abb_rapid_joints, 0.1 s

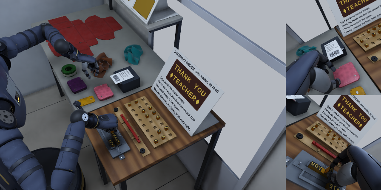R joints 37 62 -43 134 38 -75 53, 478 -228 73, 13 2 -99, 98 13 13, 4, tips 15 33 124, 16 58 125, 6 45 62, -10 43 56, -22 42 51. L joints 74 42 -68 129 50 -92 90, 483 92 143, 3 -24 -97, -99 -13 0, 11, tips 15 -28 124, 15 -65 125, 6 -44 74, -10 -40 66, -22 -39 59. Torso joints 630. Camera 346 -934 1061, 26 63 -73, 92 -38 0
T_ROB_R: MoveAbsJ [37.4,62.3,-43.0,133.5,37.7,-75.1,52.6], vmax, fine, tool0;
T_ROB_R: g_MoveTo 3.5;
T_ROB_R: Set_thumb [14.8,33.3,124.0];
T_ROB_R: Set_index [16.3,58.3,125.1];
T_ROB_R: Set_middle [6.1,45.3,62.4];
T_ROB_R: Set_ring [-10.4,43.0,55.5];
T_ROB_R: Set_little [-21.9,41.9,50.8];
T_ROB_L: MoveAbsJ [73.7,42.4,-68.3,128.7,49.8,-92.0,89.7], vmax, fine, tool0;
T_ROB_L: g_MoveTo 11.0;
T_ROB_L: Set_thumb [14.7,-28.3,124.3];
T_ROB_L: Set_index [15.3,-64.8,125.0];
T_ROB_L: Set_middle [6.2,-43.7,74.4];
T_ROB_L: Set_ring [-9.9,-40.3,66.0];
T_ROB_L: Set_little [-21.6,-39.0,59.5];
Set_torso [630.5];

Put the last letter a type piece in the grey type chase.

T_ROB_R: MoveAbsJ [32.4,67.9,-42.1,135.7,37.1,-70.2,54.1], vmax, fine, tool0;
T_ROB_R: g_MoveTo 0.0;
T_ROB_R: Set_thumb [16.6,44.2,120.4];
T_ROB_R: Set_index [17.7,48.5,121.9];
T_ROB_R: Set_middle [6.1,45.4,62.4];
T_ROB_R: Set_ring [-10.2,42.5,55.6];
T_ROB_R: Set_little [-21.5,41.8,50.8];
T_ROB_L: MoveAbsJ [73.7,42.4,-68.4,128.5,49.7,-91.9,89.6], vmax, fine, tool0;
T_ROB_L: g_MoveTo 11.2;
T_ROB_L: Set_thumb [14.8,-28.1,124.3];
T_ROB_L: Set_index [15.1,-65.3,125.1];
T_ROB_L: Set_middle [6.1,-43.6,74.4];
T_ROB_L: Set_ring [-9.9,-40.4,66.0];
T_ROB_L: Set_little [-21.4,-39.0,59.5];
